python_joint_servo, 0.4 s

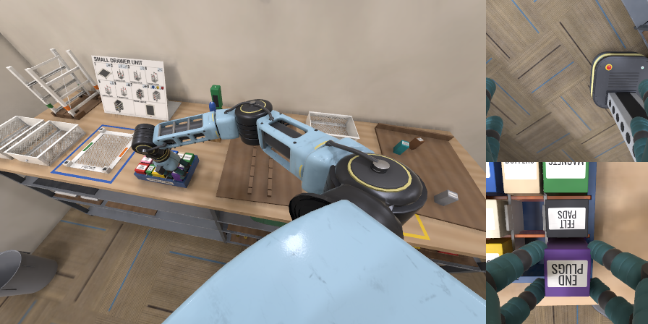R joints 77 18 -92 71 -110 84 19, 552 -92 857, 10 -14 -99, -79 -61 0, 31, tips 19 -23 130, 19 24 131, -19 24 131, -19 -23 131. L joints 3 104 18 105 -70 106 -70, 378 427 1142, 0 0 -100, 0 -100 0, 112, tips 19 66 131, 19 -66 131, -19 -66 131, -19 66 131. Torso joints 706. Base. Head -41 53. Camera 109 -47 1398, 45 -40 -80, -66 -75 0
right.servo_j([1.336, 0.305, -1.602, 1.247, -1.919, 1.458, 0.329])
right.gripper.move(0.031)
right.move_thumb(0.019, -0.023, 0.130)
right.move_index(0.019, 0.024, 0.131)
right.move_middle(-0.019, 0.024, 0.131)
right.move_ring(-0.019, -0.023, 0.131)
left.servo_j([0.052, 1.819, 0.315, 1.837, -1.222, 1.846, -1.223])
left.gripper.move(0.112)
left.move_thumb(0.019, 0.066, 0.131)
left.move_index(0.019, -0.066, 0.131)
left.move_middle(-0.019, -0.066, 0.131)
left.move_ring(-0.019, 0.066, 0.131)
torso.move(0.706)
base.move(0.000, 0.000, 0.000)
head.move(-0.724, 0.921)

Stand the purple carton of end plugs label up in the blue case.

right.servo_j([1.319, 0.297, -1.612, 1.228, -1.930, 1.436, 0.326])
right.gripper.move(0.016)
right.move_thumb(0.019, -0.009, 0.126)
right.move_index(0.019, -0.001, 0.121)
right.move_middle(-0.019, -0.001, 0.121)
right.move_ring(-0.019, 0.000, 0.122)
head.move(-0.721, 0.920)
